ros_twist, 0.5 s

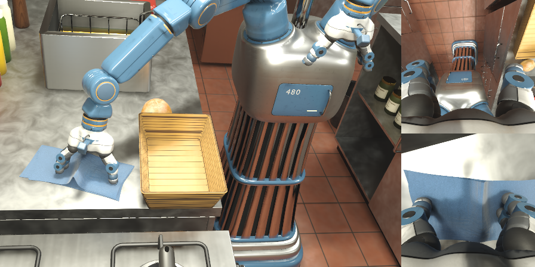R 495 -661 24, 31 -15 -94, -31 -95 5, 109, tips 0 -69 115, 15 62 117, -15 62 118. L 440 -78 338, 0 0 -100, 0 -100 0, 115, tips 0 72 116, 15 -71 117, -15 -71 117. Camera 1312 -578 825, -76 17 -63, 12 98 12

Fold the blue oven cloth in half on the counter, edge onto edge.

right_twist: {linear: {x: -0.004, y: -0.018, z: -0.004}, angular: {x: 0.00, y: -0.02, z: 0.00}}
right_gripper: {position: 0.115}
right_thumb: {thumb_x: 0.000, thumb_y: -0.014, thumb_z: -0.006}
right_index: {index_x: 0.000, index_y: 0.018, index_z: -0.003}
right_middle: {middle_x: 0.000, middle_y: 0.017, middle_z: -0.004}
left_twist: {linear: {x: 0.000, y: 0.000, z: 0.000}, angular: {x: 0.00, y: 0.00, z: 0.00}}
left_gripper: {position: 0.115}
left_thumb: {thumb_x: 0.000, thumb_y: 0.000, thumb_z: 0.000}
left_index: {index_x: 0.000, index_y: 0.000, index_z: 0.000}
left_middle: {middle_x: 0.000, middle_y: 0.000, middle_z: 0.000}
